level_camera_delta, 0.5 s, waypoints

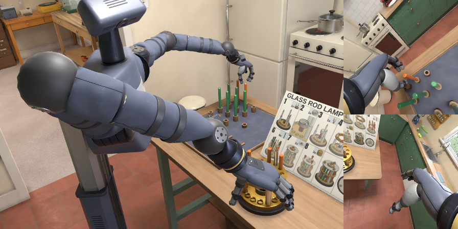R 142 552 541, 0 100 0, 100 0 -3, 96, tips 15 -12 123, 21 106 124, 4 106 125, -13 107 122, -28 104 102. L 314 717 1559, 0 100 0, -89 0 -46, 32, tips 15 -23 125, 24 -70 126, 7 -70 126, -10 -40 66, -21 -39 59. Base. Camera 892, -5 49 87, 99 11 0

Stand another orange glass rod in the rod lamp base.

R500500500 L500523502500500500501t500500500i500500500m500500500r500500500l500500500 B500500500
